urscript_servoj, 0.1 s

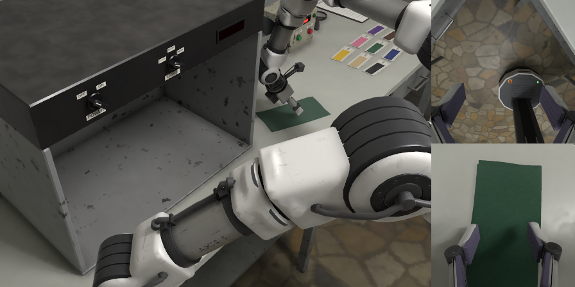R joints 103 57 85 -75 -47 -16, 272 -677 890, -50 -28 -82, -50 87 0, 65. L joints 120 0 68 0 -52 0, 679 247 1120, 0 0 -100, 0 -100 0, 96. Torso joints 839. Camera 595 554 1800, -4 -75 -66, -100 5 1
servoj([1.7910, 0.9926, 1.4770, -1.3124, -0.8230, -0.2737]) # right
rq_move(81) # right
servoj([2.0904, 0.0020, 1.1881, 0.0000, -0.9006, -0.0016]) # left
rq_move(0) # left
set_torso([0.839])

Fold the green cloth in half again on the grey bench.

servoj([1.7230, 0.9516, 1.4453, -1.2706, -0.7742, -0.2820]) # right
